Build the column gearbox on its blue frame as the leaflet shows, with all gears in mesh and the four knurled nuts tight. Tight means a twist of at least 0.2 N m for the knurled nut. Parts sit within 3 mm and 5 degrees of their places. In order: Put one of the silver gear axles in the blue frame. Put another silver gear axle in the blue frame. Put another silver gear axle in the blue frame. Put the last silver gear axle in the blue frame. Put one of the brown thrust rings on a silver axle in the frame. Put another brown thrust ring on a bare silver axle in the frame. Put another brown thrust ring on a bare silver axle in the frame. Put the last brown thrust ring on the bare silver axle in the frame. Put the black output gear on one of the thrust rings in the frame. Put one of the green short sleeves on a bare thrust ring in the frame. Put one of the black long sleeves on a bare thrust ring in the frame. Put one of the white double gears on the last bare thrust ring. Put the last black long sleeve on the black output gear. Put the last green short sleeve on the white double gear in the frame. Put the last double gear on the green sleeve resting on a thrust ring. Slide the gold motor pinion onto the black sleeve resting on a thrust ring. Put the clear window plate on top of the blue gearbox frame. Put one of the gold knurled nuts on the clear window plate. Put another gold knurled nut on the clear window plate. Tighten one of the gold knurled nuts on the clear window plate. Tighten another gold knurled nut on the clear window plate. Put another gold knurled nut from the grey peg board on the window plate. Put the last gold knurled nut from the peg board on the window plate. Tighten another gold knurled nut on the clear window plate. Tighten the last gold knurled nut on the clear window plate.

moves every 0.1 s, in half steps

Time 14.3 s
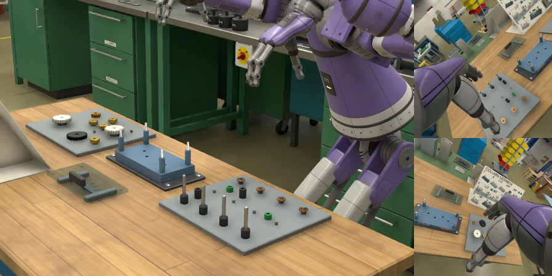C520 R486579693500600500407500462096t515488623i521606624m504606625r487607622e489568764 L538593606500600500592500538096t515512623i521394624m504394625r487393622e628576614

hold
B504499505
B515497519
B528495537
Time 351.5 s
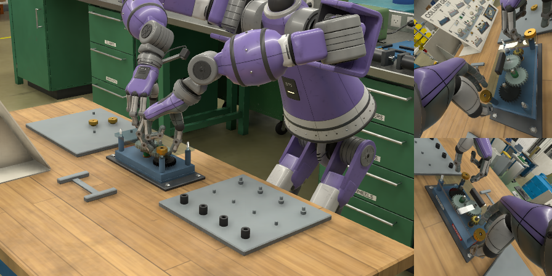C520 R462640670499600500464500407046t517512624i524573625m506572625r490540566e449568762 L476640624500600499598500482037t516479624i524427625m506428625r490460566e570572604

Rt498509500i500499500
R502500500500494500500i500497500m500498500
R502502502500482498500t499504499i500498500
R502502502502464498500t500512498i499494499m500493498r500501498e503492510
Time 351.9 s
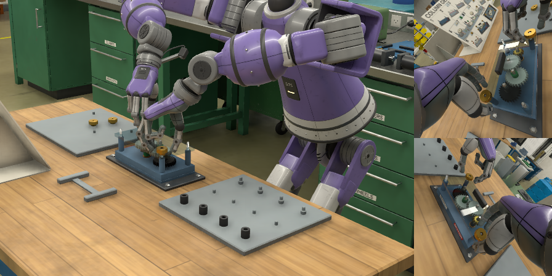C520 R463640670500600500473500404034t515522624i524571625m506571625r490540566e449569763 L476640624500600499598500482037t516479624i524427625m506428625r490460566e570572604

R502504502502446498500t500501500i500499500m500499500r500500501
R502502498500442500500t501509498i500495499m500495498r500500499
R498502498498450500500t500496501i501502501m500503501r500500501
R498500500498464500500t500502501i500497501m500497501
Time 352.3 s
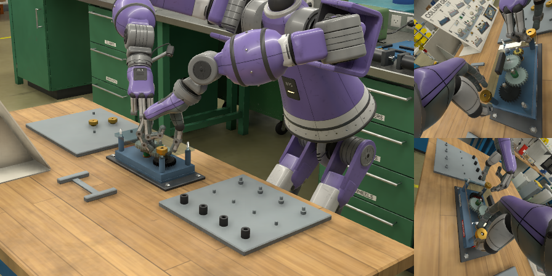C520 R463640670500600501508501400025t516528623i524567625m506567624r490540565e449568764 L476640624500600499598500482037t516479624i524427625m506428625r490460566e570572604

R500500500500480498500t499496501i500497500m500497501
R500500500500494500500i500494500
R500500500i500494500m500495500
Rm500495500
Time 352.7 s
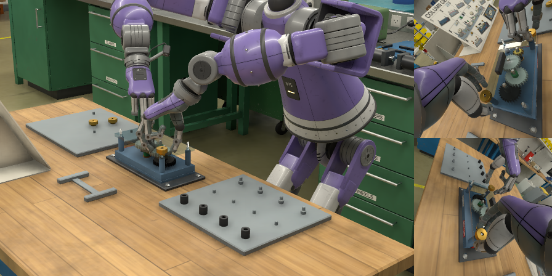C520 R463640670500600500517500401025t515524624i524563626m506564626r490541566e449570764 L476640624500600499598500482037t516479624i524427625m506428625r490460566e570572604

Ri500494500m501500500
Rt501509498i499496498m500496498
Rt502523494i498489496m499490495r500500498
Rt504536485i497482492m499482491r500500497
Rt505539481i496479490m499480489
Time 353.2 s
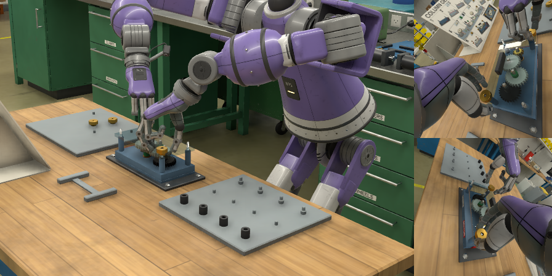C520 R463640670500600500516500401018t515529623i524561625m506563625r490541565e449570764 L476640624500600499598500482037t516479624i524427625m506428625r490460566e570572604

Rt505539481i496477490m499479489r500500497
Rt504538482r500500497
hold
Rt505538481i493482492r500500497
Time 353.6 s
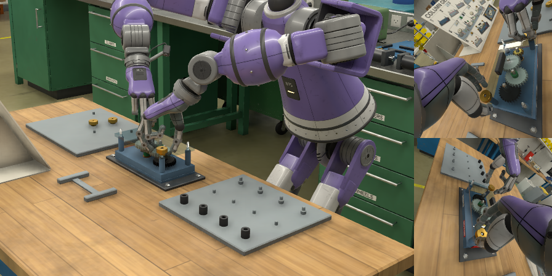C520 R463640670500600500516500401013t515531623i529556624m506562625r490541561e449570764 L476640624500600499598500482037t516479624i524427625m506428625r490460566e570572604

Ri492485493m499478489
hold
Ri493483492r500501498
R500500500500502500500
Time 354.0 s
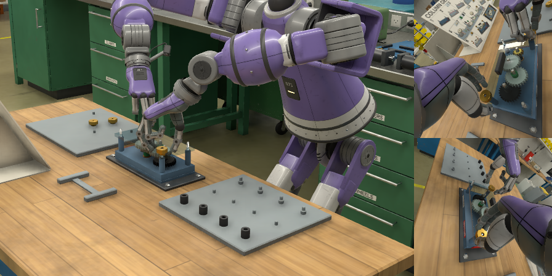C520 R463640670500600500517500401015t515530623i526557624m510564625r490541558e449570764 L476640624500600499598500482037t516479624i524427625m506428625r490460566e570572604

R498500500500506500500
R496500500500512500500t507539480i495483492r500501499e504488496
R496502500500516500500
R496500500500520500500t508539480i495484492m494476487r499501499e500502502
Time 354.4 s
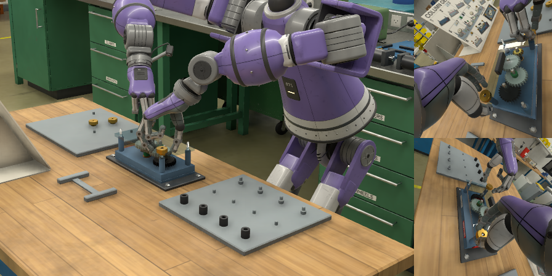C520 R463640670500600500509500400015t513531623i525556624m511564626r490542557e449568764 L476640624500600499598500482037t516479624i524427625m506428625r490460566e570572604

R496500498500522500500
R494500499500522500500t510538480m494475487
R494500501500518502500
R494500501500514502500
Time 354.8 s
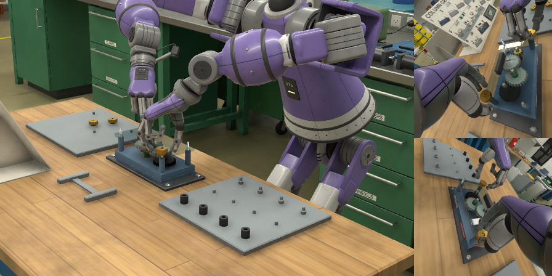C520 R463640670500600500495500400015t514531623i524557624m509564625r489543556e449568764 L476640624500600499598500482037t516479624i524427625m506428625r490460566e570572604

hold
hold
R494500501502506500500
R494500501502510500500
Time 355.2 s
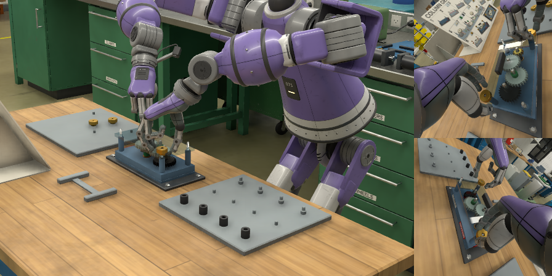C520 R463640670500600500492500400015t514531623i524557624m509564625r489543556e449568764 L476640624500600499598500482037t516479624i524427625m506428625r490460566e570572604

R494500501500514500500t510538480m496475486
R494500501500518500500
R494500501500516500500
R494500501500512502500
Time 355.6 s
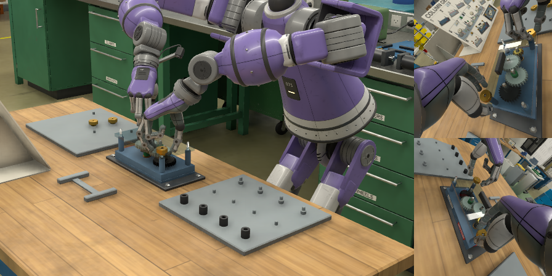C520 R463640670501600500483500401014t517531623i524558625m505563625r489543556e449569763 L476640624500600499598500482037t516479624i524427625m506428625r490460566e570572604

R494500503500508502500t506537481m501477488
hold
hold
Rt504537481i496481492m504481490
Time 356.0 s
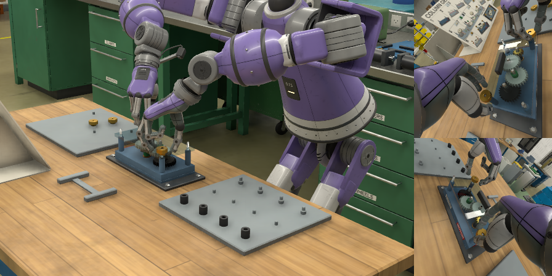C520 R463640670500600500479500402013t519532623i524559625m500560624r489543556e449569763 L476640624500600499598500482037t516479624i524427625m506428625r490460566e570572604

hold
R496500500500506500500
R494500501500510500500t503536482i497479491m505481490
R494500501502514500500
R494500501502516502500
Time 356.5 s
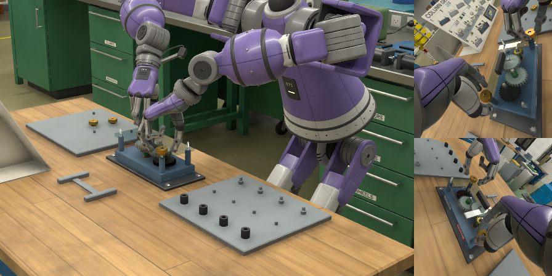C520 R464640670501600500475500403014t517532623i519561625m499560624r489543556e449569763 L476640624500600499598500482037t516479624i524427625m506428625r490460566e570572604

R492500503500516502500t503536482m506480489
R490500503500514500500
Rt503537481i502479491m506479488
hold
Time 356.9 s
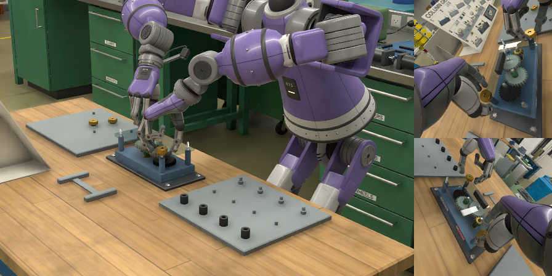C520 R464640670501600500468500405014t516531623i520560625m500561625r489543556e449570762 L476640624500600499598500482037t516479624i524427625m506428625r490460566e570572604

Rt502537481i500478490
Ri496480491
hold
R494500503500508502500
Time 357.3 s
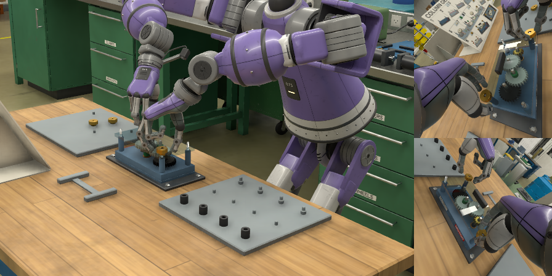C520 R463640670501600500467500406015t516531623i521560625m502562625r489543556e449570762 L476640623500600499598500482037t516479624i524427625m506428625r490460566e570572604

R494500503500514502500t500537481
R494500503502514500500
R494500503502514500500
R492500503500510500500
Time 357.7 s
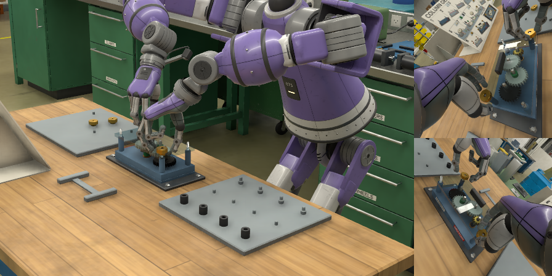C520 R464640670501600500460500408015t514532623i522560625m502563625r489543556e449570761 L476640623500600499598500482037t516479624i524427625m506428625r490460566e570572604

hold
hold
R492500503502508502500
R492500503502514502500
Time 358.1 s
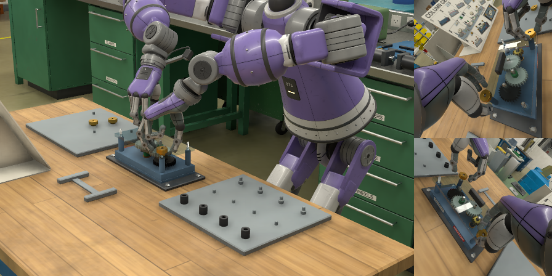C520 R464640670501600500456500410015t513532623i522560625m502563625r489543556e449570760 L476640624500600499598500482037t516479624i524427625m506428625r490460566e570572604

R492502503500516500500t502536482m502476487
R492500503500516500500
R492500505
Ri499482493m498476488
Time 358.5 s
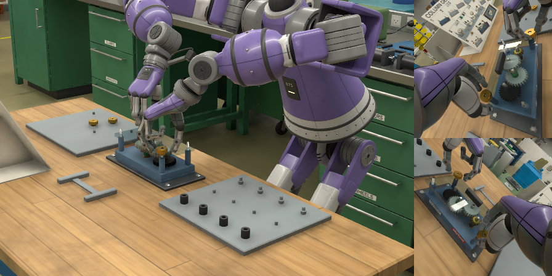C520 R464640669501600499449500414015t511531623i521558625m508564625r489543556e448570759 L476640623500600499598500482037t516479624i524427625m506428625r490460566e570572604

hold
hold
R498500500500500500500t506537482i496486494m503474486
hold
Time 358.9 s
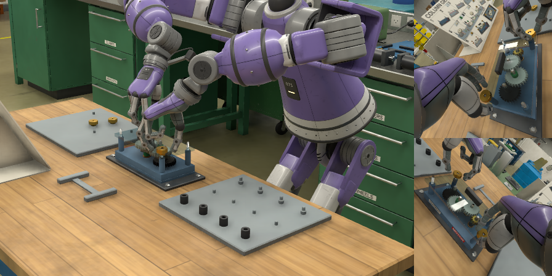C520 R464640670501600499449500414013t511532623i525556625m500563625r489543556e448570759 L476640624500600499598500482037t516479624i524427625m506428625r490460566e570572604

hold
Ri497484492m501475486
hold
R500500502500498500500t503528489i497488495m500482491
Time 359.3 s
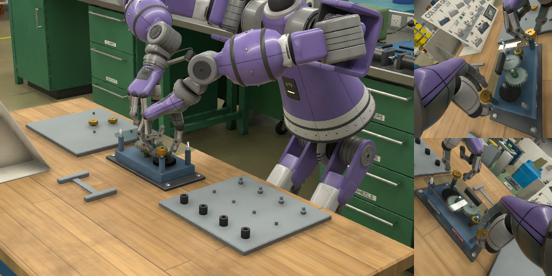C520 R463640670501600499448500414014t512531623i526556624m505564626r489543556e448570759 L476640624500600499598500482037t516479624i524427625m506428625r490460566e570572604

R496500502500492500500t500508498i498497499m500494498
R492500503502486500500t499499500i499501501m499500500
R492500505502478500500t499499500i499502500m501501500
R494502503500470500500t499498500i499502500m500502500
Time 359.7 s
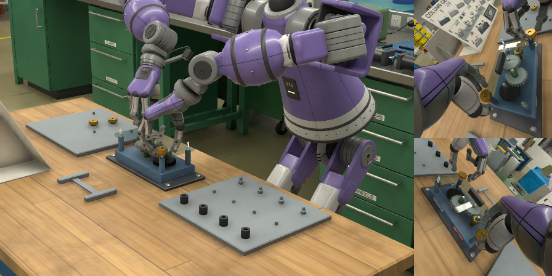C520 R463640670501600500460500408019t512529624i525560626m504565626r489543556e448570761 L476640624500600499598500482037t516479624i524427625m506428625r490460566e570572604

R494502503500460500500t499498499i499501499m500502499
R494502503500450500500t500495500i499507500m500506500r500499502e504492518
R496502500500442500500t501494500i500510499m501507499r500499505
R498500500500446500500t502496501i499510500m502504500r501497506
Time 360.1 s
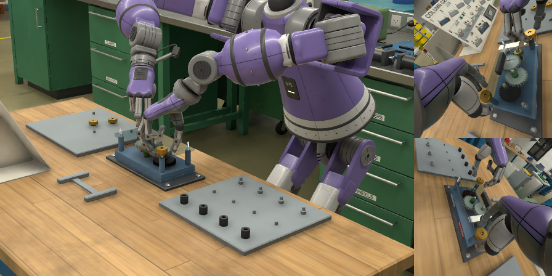C520 R462640670500600500496500400031t513524623i524569625m505571625r489542559e449569764 L476640624500600499598500482037t516479624i524427625m506428625r490460566e570572604

R500500500500454500500t502498501i499506500m502500500r501498506
R500500500500466500500t502504501i499497500m501497500r501499506
R500500500500482500500t501505500i500496500m500495500r500500504
R500498500498494500500t501505500i500496500m500495500
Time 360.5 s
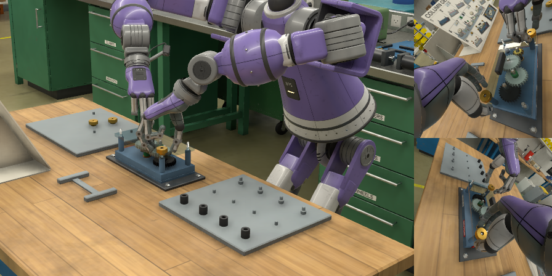C520 R462640670500600500516500401027t515526624i524569625m506568625r490540566e449571764 L476640624500600499598500482037t516479624i524427625m506428625r490460566e570572604

Rt501505500i500496500m500495500
Ri500496500m500495500
Rt500504500i500496500m500495500
Rt500499500i500496500m500500499
Ri500496500
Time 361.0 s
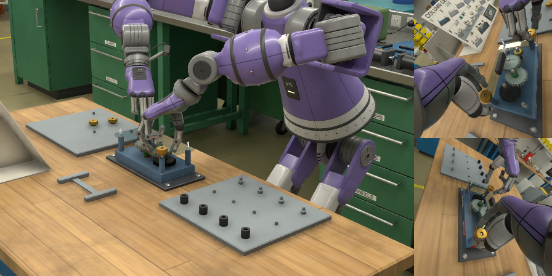C520 R462640670500600499516499401021t515529625i524565625m506565626r490540566e449571765 L476640624500600499598500482037t516479624i524427625m506428625r490460566e570572604

R500502500t501508498i500498499m500495498
Rt502521494i499492498m500489497r500501498
Rt502521493i499492497m500488496r500500497
Rt502523492i498490497m499488496
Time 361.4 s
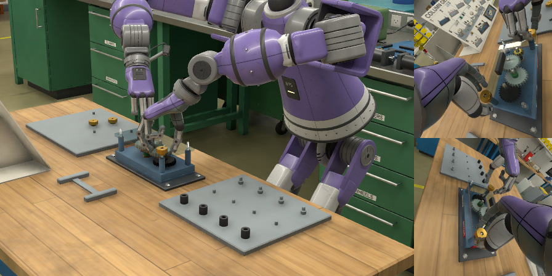C520 R462640670500600500516500401018t516530624i524563625m507564625r490540564e449571765 L476640624500600499598500482037t516479624i524427625m506428625r490460566e570572604

Rt502524491i498489496m499487495r500500497
R500500500r500500497
R500500500502506500500
R498500500502512500500r500500497
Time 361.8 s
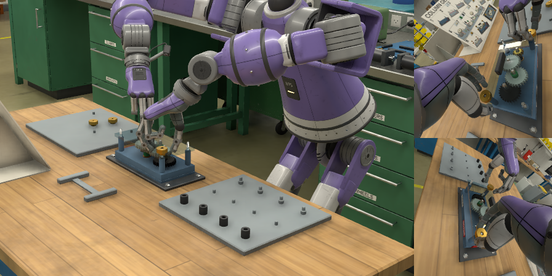C520 R462640670500600500513500401017t516531624i524563625m506563625r490540561e449571765 L476640624500600499598500482037t516479624i524427625m506428625r490460566e570572604

R498500500500518500500
R498500500500522500500e504484498
R498500500500524500500t502523492r500501498
R498500500500524500500
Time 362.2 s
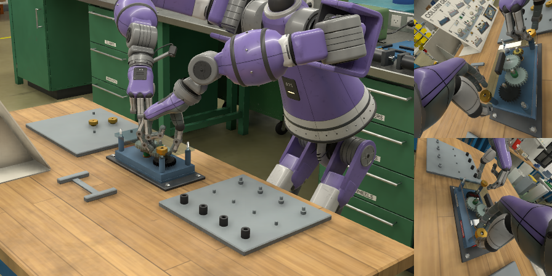C520 R463640670501600500498500400017t513531624i524562625m506563625r490541558e449568764 L476640624500600499598500482037t516479624i524427625m506428625r490460566e570572604

R496500500500520500500t504526490i498488496m500485493r500501498
R496500498500516502500t506529488i497487495m499484492r500501498
Rt507532485i497485494m499482491r500501499
Ri497486495r500501499
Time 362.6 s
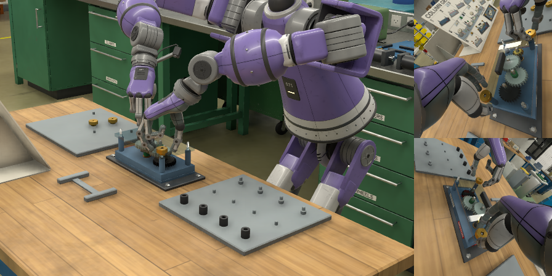C520 R463640670500600500489500401016t512531623i525562625m506563625r490543556e449568764 L476640624500600499598500482037t516479624i524427625m506428625r490460566e570572604

Rr500501500
Rt508532486
R496500500500502500500
R496500500500504500500
R496500500500508500500
R496500500500514500500
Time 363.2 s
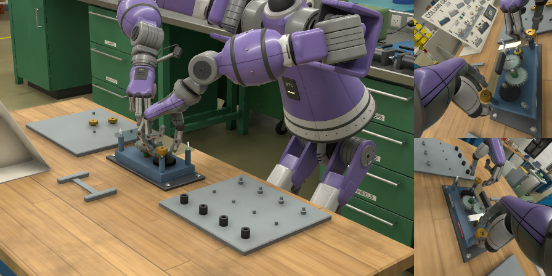C520 R463640670500600500487500401016t512531624i525562625m506563625r490543556e449568764 L476640624500600499598500482037t516479624i524427625m506428625r490460566e570572604

R496500500500518500500
R496500500500516500500t510532486
R494500501500512500500
hold
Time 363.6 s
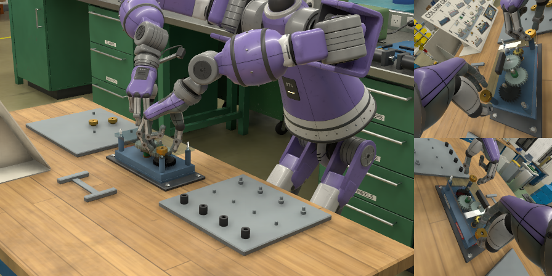C520 R463640670501600499476500403016t511532623i525561625m506563625r490543556e449569764 L476640624500600499598500482037t516479624i524427625m506428625r490460566e570572604

hold
Rt512532486i496485494m499481491
R494500501502508500500
R494500501502514500500
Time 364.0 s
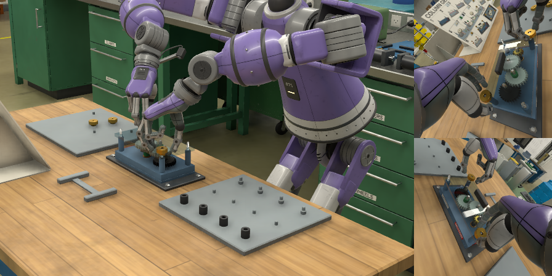C520 R462640670501600500473500404015t512532624i525562625m504561624r490543556e449569763 L476640624500600499598500482037t516479624i524427625m506428625r490460566e570572604

R496500500500516502500m501485492
R496500500500514502500e500494496
R500500500500508500500t510533485i497482493m501488494
R502498500500504500500
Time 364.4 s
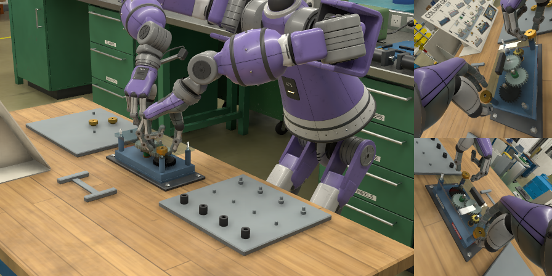C520 R461641670500600500465500406015t514531624i524564625m506559624r490543556e449569762 L476640624500600499598500482037t516479624i524427625m506428625r490460566e570572604

hold
hold
R504500500500492500500t508525490i497486495m499491495
R508498497500484500500t503509498i499495499m500497499
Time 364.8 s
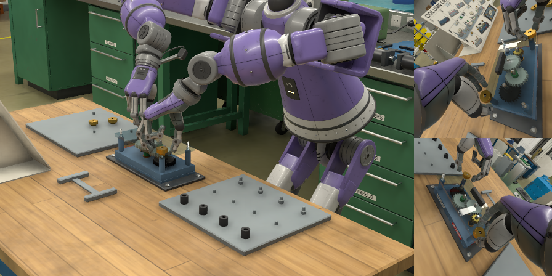C520 R461640671500600500468500405015t514531624i524564625m505559624r490543556e449569763 L476640624500600499598500482037t516479624i524427625m506428625r490460566e570572604

R508496497500478500500t500499500i500501500m500501500
R506494497500476500500t500499500i500501500m501501500
R506494499500482500500t500499500i500502500m500502500
Rt500499500i500502500m500502500
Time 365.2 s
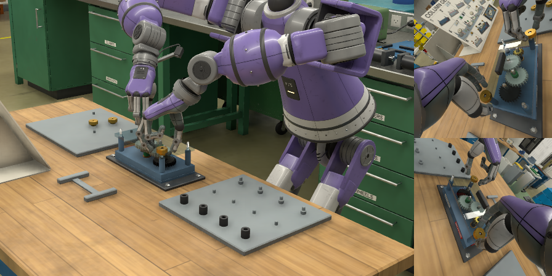C520 R462640670500600500481500402021t513528624i524566625m506563625r490543556e449568764 L476640624500600499598500482037t516479624i524427625m506428625r490460566e570572604

R504498500t501495500i500506500m500506500r500499501
Rt501491500i500507500m501510500r500499505
Rt501493500i500505500m501511500r500499505
Rt501496500m500506500r500499505
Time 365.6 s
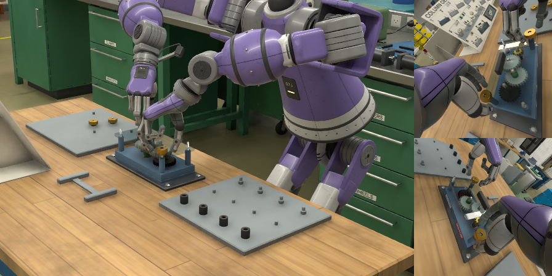C520 R462640670500600500482500402037t514521624i524573625m506573625r490542560e449568764 L476640624500600499598500482037t516479624i524427625m506428625r490460566e570572604

R500498500i499500500m500501500r500499505 L500498500
R500490500r500499505 L500486500
R498480502t500499500i500501500m500501500 L502470500
R495476511 L508444497500498500500
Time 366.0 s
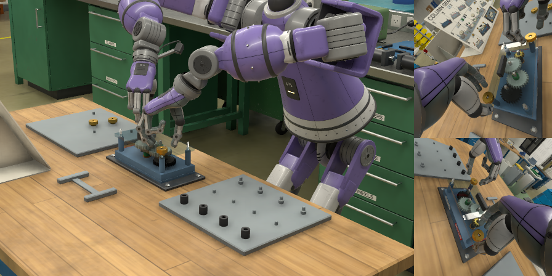C520 R462637671500600500482500402038t515520624i524573625m506574625r490541566e450567764 L476635624500600499598500482037t516479624i524427625m506428625r490460566e570571604

R488476523 L521422490500494500500
R477480547i500501500e509514559 L546422477500488500500e558472500
R465486568 L569436464502482500500e582478499
R455492583 L588456454502476500500e597490501
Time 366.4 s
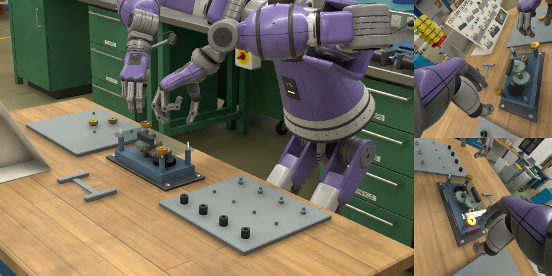C520 R457633680500600500482500402039t515520624i524574625m506575625r490541566e452569777 L485621619499600500600501490037t516479624i524427625m506428625r490460566e582566604

R452496590 L597478449500472498500e605510503
R452500594502500498500e537552597 L599492447500470498500e605540503
R452500592 L597502447502470498500e602546509
R448506594 L595512449502472498500
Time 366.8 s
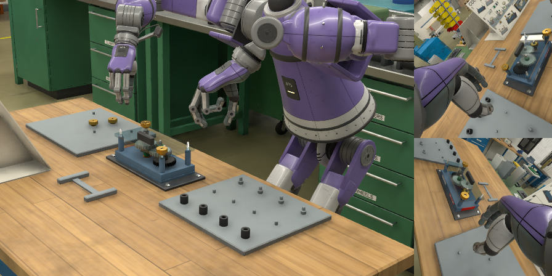C520 R446633702501600500482500402040t515520624i524574625m506575625r490541566e460579797 L508619606499600500599500514037t516479624i524427625m506428625r490460566e605572605

R450512592 L586518456500478500500
R453528588500500500500 L557522470500484498500
R455542581 L532522482500490498500
R464558560 L509514493
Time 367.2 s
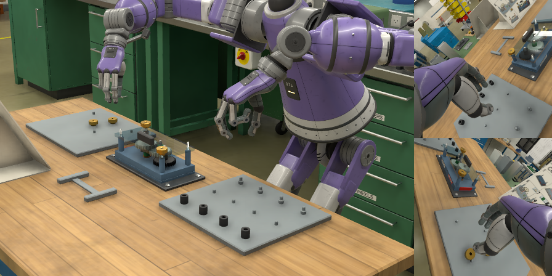C520 R436640720501600499482499402040t515520624i524574625m506575625r490541566e470587810 L519623601499600500597501524037t516479624i524427625m506428625r490460566e617579608

R478566541 L502506498
R490552519
R495536509
R498516500
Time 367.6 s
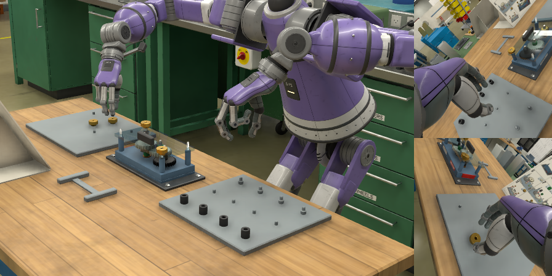C520 R434649724501600499482499402040t515520624i524574625m506575625r490541566e472589812 L519623601500600500597500524037t516479624i524427625m506428625r490460566e618579608

R500506500
hold
hold
R500506500
R500512502500500502500
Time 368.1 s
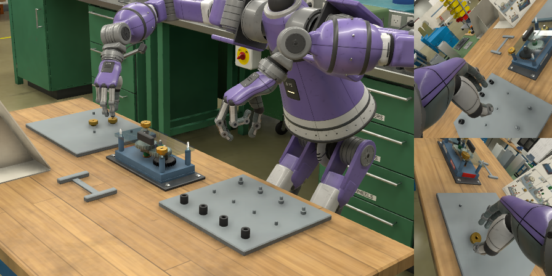C520 R434650724501600499482500402040t515520624i524574625m506575625r490541566e472589812 L519623601500600500597500524037t516479624i524427625m506428625r490460566e618579608

R500522502
R500528502t500502500i500497500m500498500
R500526500t500505500i500495500m500496500
R500518500i500495500
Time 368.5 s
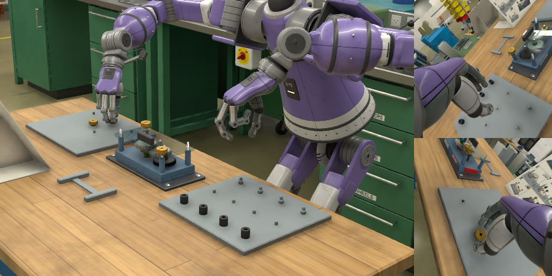C520 R434656724500600500482500402036t515522624i524572625m506573625r490541566e471589811 L519623601500600500597500524037t516479624i524427625m506428625r490460566e618579608

R500508500t500504500i500495500m500496500
Rt500503500i500495500m500496500
Rt500503500i500495500m500496500
Rt500503500i500495500m500496500
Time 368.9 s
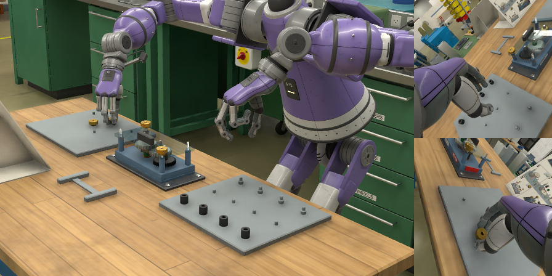C520 R434657724500600500482500402026t515526624i524566625m506568625r490541566e471589811 L519623601500600500597500524037t516479624i524427625m506428625r490460566e618579608

Rt500504500i500495500m500496500
Rt500504500i500495500m500496500
Rt500499500i500500499m500496500
R498502500t500502499i499497499m500499500
